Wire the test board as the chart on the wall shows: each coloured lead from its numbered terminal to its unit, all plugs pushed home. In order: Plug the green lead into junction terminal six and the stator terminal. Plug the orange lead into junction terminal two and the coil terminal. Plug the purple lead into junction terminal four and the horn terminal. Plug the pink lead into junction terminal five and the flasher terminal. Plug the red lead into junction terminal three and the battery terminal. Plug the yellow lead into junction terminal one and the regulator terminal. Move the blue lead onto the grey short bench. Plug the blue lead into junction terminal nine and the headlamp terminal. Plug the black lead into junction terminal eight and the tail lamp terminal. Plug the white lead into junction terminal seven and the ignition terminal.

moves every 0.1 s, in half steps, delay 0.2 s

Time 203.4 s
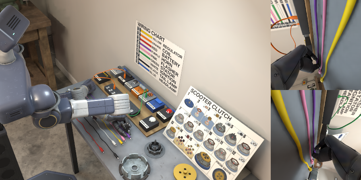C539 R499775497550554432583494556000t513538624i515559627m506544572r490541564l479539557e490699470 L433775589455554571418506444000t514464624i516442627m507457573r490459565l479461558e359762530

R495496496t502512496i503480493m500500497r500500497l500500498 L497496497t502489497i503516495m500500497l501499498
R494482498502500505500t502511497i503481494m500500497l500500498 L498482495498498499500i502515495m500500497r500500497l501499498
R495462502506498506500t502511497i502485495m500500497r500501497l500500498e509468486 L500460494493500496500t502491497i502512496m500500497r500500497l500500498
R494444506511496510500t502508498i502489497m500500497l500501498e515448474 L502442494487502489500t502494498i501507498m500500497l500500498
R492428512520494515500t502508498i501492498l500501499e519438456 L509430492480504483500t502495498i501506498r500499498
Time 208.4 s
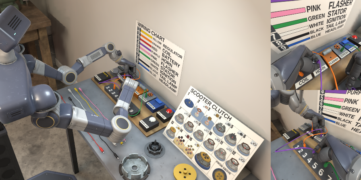C539 R489757567452583529551500586000t514535625i516557627m506544567r490542559l478541554e490717451 L504758595518585450409495459001t514466625i516444626m507456567r490458560l478459554e413730562

hold
R498504499t502511497i502490497m500500501r500500501l501499501 L498504499t502491497i502509497m500500501r500501501
R498510499t502515495i502486495m500501500r499500500l501500500 L497510501t502487495i502514495m500500499r500500499l501500499
R499518497t502516495i502485495m500501498r500501498l500501498 L497518501t502485495i503515495m500499498r500499498l500499498
R499522496t502519494i502483494m500500497l500501498 L497524501t502482494i503517493m500500497r500499497
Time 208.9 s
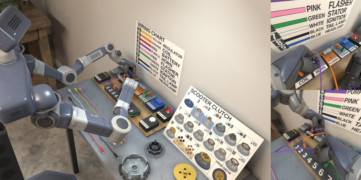C539 R489757567452583529551500586000t514535625i516557627m506544567r490542560l478541554e489717452 L504758595518585450409495459001t514466625i516444626m507456567r490458560l478459554e413730562

R499524496t502520493i503480493m500500497r500501497l500501498 L496528499t502480493i504519492m500500497l500499498
R499524497t502522492i504477491m500500498l500500498 L497526497t501478492i502522491m500499498r499499498
R498520499t502524490i505474489m500501498 L499520497t501475490i499523489
R496516499t502526489i505472488l500500499 Lt506475490i494523488m500499499l500500499
R496506499t502527488i505472487 L498504495t509476490i500525487
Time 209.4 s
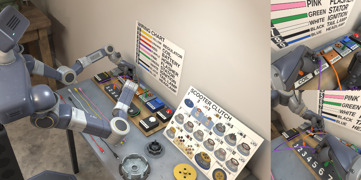C539 R489760567452583530551499586000t515537625i516557627m506544564r490543557l478542552e488720451 L503762595518584450409495459000t513463624i527448626m507456564r490458557l478458552e412731562

R496498501t501527488r500500499 L498498495t511476491i503524488
R494496500 L497494490t507485493
hold
R495498496
Rt502524491i504476490 L496496492
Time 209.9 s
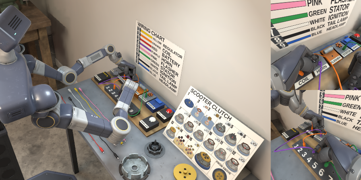C539 R489760567452583529551500586000t514536625i516556627m506545563r490543556l478541551e489719452 L504762596518585450409495459000t510454621i517450624m507455563r489457556l478458551e412731562

Rt502517494i503483494
Rt501514495i502485495
Rt502516494i502484494
R495498496t501515495i502485495
hold
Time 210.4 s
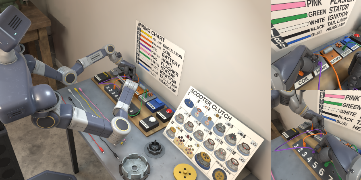C539 R489760567452583529551500586000t514536625i516557627m506545563r490543556l478541551e489719451 L504761595518585450409495459000t509454621i517450624m507455563r489457556l478458551e412731562

Ri502484495
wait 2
R499498497t501507498i501491497 L496494492t508488495i504518491m500500501l500500501
R499496497t500499500i500500499 L496492492t507499500i501506497m499499503r500502504
Rt500499500i500502500 Lt506511503i499492500m500503507r501504505l501501504
Rt500497500i500503500 L496496492t506515504i499488501m500503508r500502505l501502505
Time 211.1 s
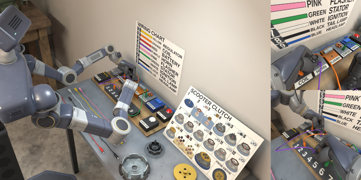C539 R488760567452583528551500586000t513536625i516558627m506545563r490543556l478541551e489719451 L504761595518585450409495459000t509454621i517450624m507455563r489457556l478458551e412731562

R499496497t500497500i499503500 Lt506513503m500501508
Rt501493500i499507499m500500502r500499502l500499501 Lt504510502i499493501r500500502
Rt501496500i499504499m500498506r500497503l501497503 Lm500500502r500500502l500500502
Rt502498500i500502499m500499504r500498506l501498505 Lt500501500m500500501
Ri500499499m500499507r500499504 Lr500500502
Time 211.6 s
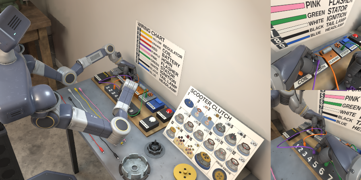C539 R488759567452583529551500586008t513531625i515564626m506545564r490542557l478541551e489719451 L503761594518585450409495459007t515469624i516438625m506456574r490460562l478460556e412731561

R499498502m500500505r500500503 Lr500500502l501500502
Ri500498500m500500505r500501504l500501503 Lr500500502
hold
Ri500499500m500500502r500500502l500500503 Lr500500501l500501501
Rr500500502
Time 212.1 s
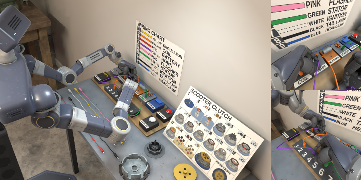C539 R489759567452583528551500586008t515530625i515564626m507544572r490541563l478540557e489719452 L503761595518585450409495459007t515470624i515438625m507457574r490460565l479460559e412731561

Rr500499501
hold
L499498497504500501500i500499500
L500496494515500507500
L502492488525500513500
L503484486531500515500
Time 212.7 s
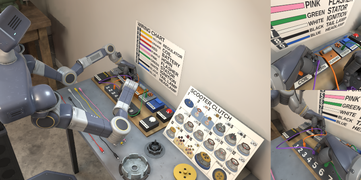C539 R489759567452583528551500586008t515530625i515563625m507543574r490540566l478539559e489719452 L503761595517586452409495459008t515470624i516437625m506457574r490460566l478461560e412731561

L503480486530500512500
L501486492519500506500
hold
hold
hold
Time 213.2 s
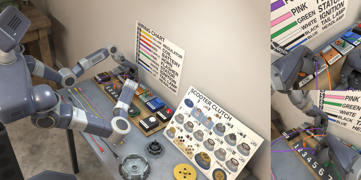C539 R489759567452583529551500586008t515530625i515563625m507543574r490540566l478539559e489719452 L504758593508596472409495458008t515469624i516437625m506457574r490460566l478461560e414732558

hold
hold
hold
L496494501
L495492502
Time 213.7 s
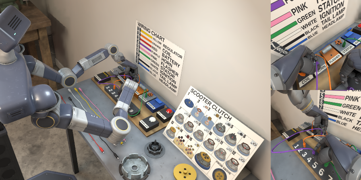C539 R489759567452583529551500586008t515530625i515563625m507543574r490540566l478539559e489719452 L504758593508596472409495458008t515469624i516437625m506457574r490460566l478461560e414732558

hold
hold
hold
Lt500495500i500504500
hold
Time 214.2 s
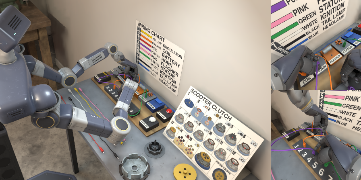C539 R489759567452583528551500586008t515530625i515563625m507543574r490540566l478539559e489719452 L504757593508596472409495458008t515469624i516437625m506457574r490460566l478461560e414732559

L498498499i500505500
Lt500496500i500505500
Lt500496500i501505500
Lt500496500i501505500
Lt500501500i501505500
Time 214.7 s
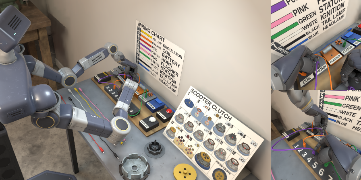C539 R489759567452583529551500586008t515530625i515563625m507543574r490540566l478539559e489719452 L504757593508596472409495458000t515464624i516443626m506457574r490460566l478461560e414732559

Lt501495498i501506498
Lt501486496i502514495m500500497r500500497l501499498
Lt502478492i503520491
L496500499t502478492i503520491m500500497r500500497l501500497
L497502503i503521491m500500497r500500497l501500497
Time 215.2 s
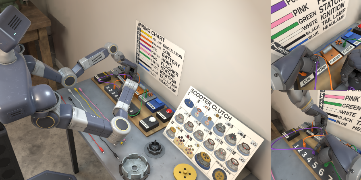C539 R489759567452583528551500586008t515530625i515563625m507543574r490540566l478539559e489719452 L504757593508596472409495458000t515463624i516446626m506456573r490460565l479461559e414732559

L497504503m500500497r500500497
L497508501t503483493i500517492m500500497r500500497l500500498
R498500499 L497510503t504484493i501513493m500500497r500500497l500500498
L496514505t505484494m500500497l500500498
L496516505m500500497r500499497l500499498
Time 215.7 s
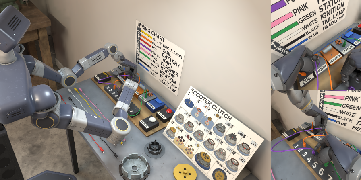C539 R489759567452583529551500586008t515530625i515563625m507543574r490540566l478539559e489719452 L504758593508596472409495458000t512457623i520454623m506456568r490460561l479461555e414732559

L496518505t505488496i499509496m500500497l500499498
L497514503t505494498i499504498m500499498
L497506503t505497500i499500500m500499501r500498501l500499500
L497502503m500500503r500499502l500500502
Lm500500504r500500503
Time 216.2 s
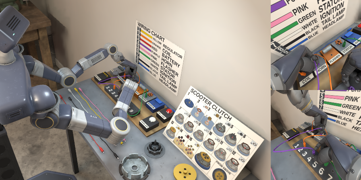C539 R489759567452583529551500586008t515530625i515563625m507543574r490540566l478539559e489719452 L504758593508596472409496458000t509457622i518453623m506456564r490459557l478459552e413732559

L497502503l501501502
Li500501500m500500502r500500502
hold
L497502503t507497499i499500500r500500501l500500501
L497498501t506503500i499493501m500500503r500500502l500500502
L499498502t506509501i498486502m500500505r500502503l500501503
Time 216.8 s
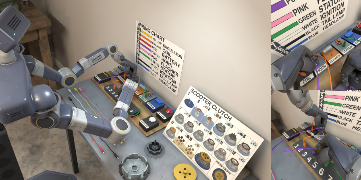C539 R489759567452583529551500586008t515530625i515563625m507543574r490540566l478539559e489719452 L504757593508596472409495458000t509458623i518453624m506456569r490459561l479460555e414732559

L499496504t506511502i498484502m500500505r500501504
L496496505t505510501i497485502l500501503
Li499493500
Lt500502500i499498500
L499498497
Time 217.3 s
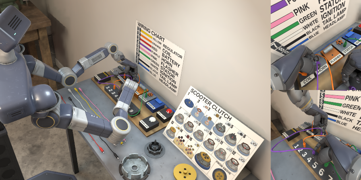C539 R489759567452583528551500586008t515530625i515563625m507543574r490540566l478539559e489719452 L504757594508596472409495458008t515469624i515437626m507456574r490460565l479461559e414732559

Lt500499500i500501500
hold
hold
hold
L498500499t500499500i500502500
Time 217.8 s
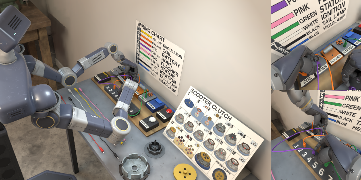C539 R489759567452583529551500586008t515530625i515563625m507543574r490540566l478539559e489719452 L504757594508596472409495458008t515470624i515437625m507456574r490460566l479461560e414732559

L499502497t500496500i501505500
L498500499
Lt500496500i501505500
L498500499t500496500i500505500
L499502497t500496500i500505500
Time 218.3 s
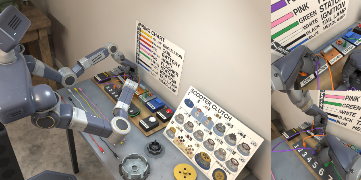C539 R489759567452583529551500586008t515530625i515563625m507543574r490540566l478539559e489719452 L504757594508596472409495458003t515467624i516441625m507456574r490460566l479461560e414732559

L499506497t500496500i501505500
L497510497t500495498i501506498
L496514499t500491498i501509497m500500498r500500499l500499498
L497518501i501509497m500500497r500500498
L497520501t500491498r500500497l501499498
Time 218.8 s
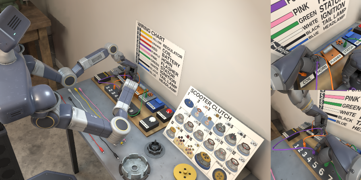C539 R489759567452583529551500586008t515530625i515563625m507543574r490540566l478539559e489719452 L504758594509596472409496458000t515464624i516445626m507456574r490460565l478461559e414732559

L496518499m500500497l501500498
L497510497
L497502497
L497500497r499499499
hold
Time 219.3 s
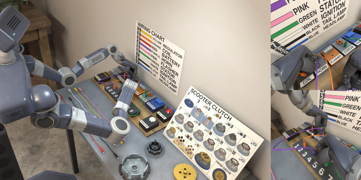C539 R489759567452583529551500586008t515530625i515563625m507543574r490540566l478539559e489719452 L504758594509596472409496458000t515464625i516446626m507456570r490460563l479461556e414732559

hold
hold
R504488495
R509476492 L498500499t501494498i501505498m500500501r500500501
R510460489497500497500e512470496 L497490501t500500499i500498499m500501503r500500502l500500502
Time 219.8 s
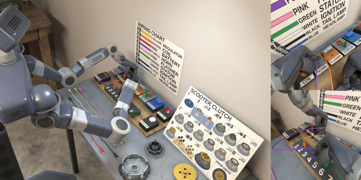C539 R489759567452583528551500586008t515530625i515563625m507543574r490540566l478539559e489719452 L504758594508596472409495458000t515464625i516446626m507456570r490459562l479460556e414732559

R509450486494502494500e518456496 L495478502t500504500i499492500m500501504r500501503l500501502
R507444485486504485500 L494456506504500501500t500505500i499491500r500500502l500501502
R503448484478508478500 L490442509508498503500t500505500r500500502l500500502
R499450478477508475500 L487440506515498507500
R497454472475508475500 L481448500521498512500t500501500
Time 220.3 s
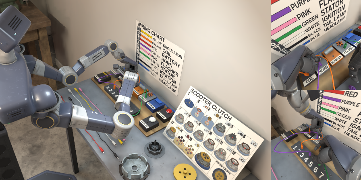C539 R492747563460589523553502585008t515530625i515563625m507543574r490540566l478539559e493710450 L503752595507596474410495458005t515468625i516439625m507457574r490460565l478461558e414730560

R498456461475510473500e509424505 L477452494525498513500r500500501
R496458450475510473500e505426498 L467458491525496513500e504496499
R494468437475508473500e503438491 L457462490525496513500e496508494
R492478430475508475500e500448487 L445468488525498513500
R492486419475508475500e499450478 L432474488525498513500
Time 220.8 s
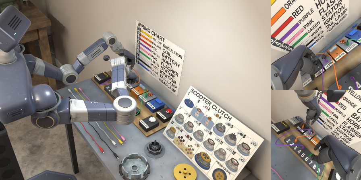C539 R493736552485599504562506578008t515530625i515563625m507543574r490540566l478539559e496689451 L497738595498600495411495454007t515470625i515437625m507457574r490460566l478461560e416728560

R492488411475508475500e497450472 L420478488525498513500
R490494406477508475500e494456473 L408484484526498515500
R488502405477508475500e494462475 L403490480526496515500
R487510407475508475500e493466483 L402498477525496515500
R487520409474508476500e494476494 L400504477523498514500
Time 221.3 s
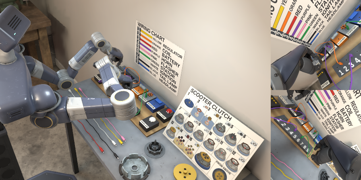C539 R492733528509598483569506572008t515530625i515563625m507543574r490540566l478539559e495675444 L476732592486597519413497451007t515469625i515437625m507457574r490460566l478461560e410736558

R489530414474508476500e497486501 L398512478525498515500
R490538418475508475500e499494516 L398518478525496515500
R488546428473510474500e502502539 L402528477525496515500
R490552442473510474500e501514559 L410536480525496515500
R496560456475508475500e498532573 L423548484526496515500
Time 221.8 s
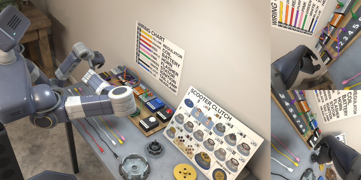C539 R490742502531585457577504563008t515530625i515563625m507543574r490540566l478539559e494669444 L446735586473586543415500447007t515469625i515437625m507457574r490460566l478461560e392751553

R498566468475508475500 L437558487526496515500
R501568479475508473500 L449564489525496513500
R504570489477508473500 L458568488525498513500
R506566494480508478500e483564570 L469572492527498513500
R508560496484506484500 L478574497525496513500
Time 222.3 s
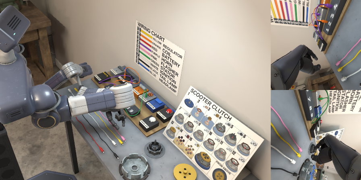C539 R491757493544566439582498557008t515530625i515563625m507543574r490540566l478539559e494679461 L430749584463572559417502445007t515469625i515437625m507457574r490460566l478461560e372761542

R506550500491502490500 L489570502521498512500
R506540502 L498562506516500510500
R504522501 L502550505509500505500
L505538504
L503520503
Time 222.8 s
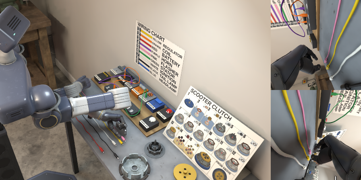C539 R493771492548554431584495555008t515530625i515563625m507543574r490540566l478539559e490693473 L426767584455555571417504444007t515469625i515437625m507457574r490460566l478461560e355763528

hold
hold
hold
R503504499 L496504499501500498500
R504510499 L494510498
R503512499 L496512499
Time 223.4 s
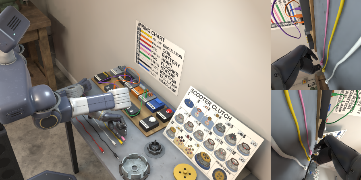C539 R493771493548554431583495555008t515530625i515563625m507543574r490540566l478539559e490693473 L427770585455554571417504444007t515469625i515437625m507457574r490460566l478461560e354763527

R499512497 L499512497
R495510496 L497510497
R495508496 L495508496
R494510498 L495508496
R496510499e498500506 L496508499
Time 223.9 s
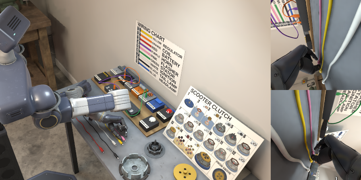C539 R494774492548554431583495555008t515530625i515563625m507543574r490540566l478539559e490695473 L427774584455554571417505444007t515469625i515437625m507457574r490460566l478461560e353762526

Rt502500500
Rt503500500 Lt502500500
hold
Rt504500500 Lt503501500
Rt504504500i501495500 Lt503496500i500504500
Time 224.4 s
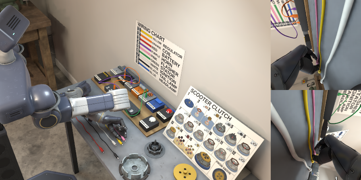C539 R494775492549554431583495555007t513531624i515563625m507543574r490540566l478539559e489696474 L426775584455554571417506444007t513469624i515437625m507457574r490460566l478461560e352762525

R498506499t503505500 Lt502495500i500505500
Ri501494500
R499506497t502506500i501493500 Lt502494500i501506500
Rt502505500i501492499 Lt502495500i501507500
Rt502505500i501491499 Lt502497500
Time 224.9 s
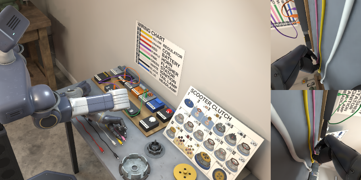C539 R494775492549554431583494555004t513534624i515562626m507543574r490540566l478539559e489696474 L426775584455554571417506444002t513466624i515440626m507457574r490460566l478461560e352762525

Rt502503499i501492498 Lt502494498i501507497r500500499
R497506497501502504500t502508497i502487496m500500499r500500499l501500499 Lt502489496i502512495m500500497r500500497l501500497
Rt503514495i503482493m500500497r500500497l501500497 Lt503485494i503516493
Rt503514495i504480493 Lm500500497r500500497
Rm500500497r500500497 Lt503486495i503517494m500500497r500500497l501500497
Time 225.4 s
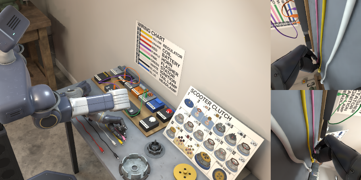C539 R494775493548554431584495554000t514537624i515560627m507544573r490540565l479539559e489696474 L426775584455554571417506444000t514464624i516442626m507457572r490460564l479461558e352762525

Rt502512496m500500497r500500497l501500498 L499502497t502487496i503516494m500500497
R496498499t501510497i502482494m500500497l501501498 L499494497t502488497i503514495m500500497r500500497
R496488501501498504500t502509497i502483494m500500497r500500497l500501498 L501482498498500499500t502489497i502514495m500500497r500499497l500500498
R497472503506496506500m500500497r500500497l500500498 L503466497491500495500t502491498i501511497m500500497l500500498
R500456506513496511500t502507498i502490497m500500497l500500498 L506454494485502489500t501494498i500507498m500500497r500499498l500499498
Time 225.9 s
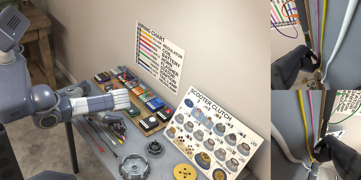C539 R494774493548555431584495555000t514537624i516558627m507544568r490540561l479540555e489695473 L426774584455554571417505444000t514464624i517442626m507457568r490460560l479461555e352762525

R500438513522494516500t501506499i500494498m500501498r500501499l500501498 L509440492479504482500t501495499i501506499m500499499r500499499
R498424518527490520500i500494498m500501500r499502500l500501500e518422434 L515428494476504477500m500499501r500499500l500499501
R500418525530488519500m500500501r499502501l500500501e511422432 L526422498475506475500r500499501
R500420532532488517500t501508498i501493498m500500502e507432424 L536420500475506475500i501506498m500500502r500500502
R502426537532488519500r500500501e501444422 L546424496473506474500
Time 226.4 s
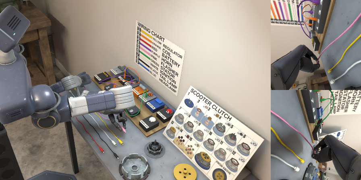C539 R493759497544572446580496560001t514535625i516557626m507545565r490541558l479541553e493682462 L430759583467572561417508445001t514465625i516442626m507456566r490459558l479460553e358763530

R502432543530488519500l500500501e496454431 L553430493473508474500
R502438551530488519500t501509497 L565436495474510476500
R502444558529486520500t501507498i501493498 L575442498474510478500
R503454566526486522500t501507498 L583454499471508480500
R503464573526484524500t501508498i501492498 L588466496469510479500
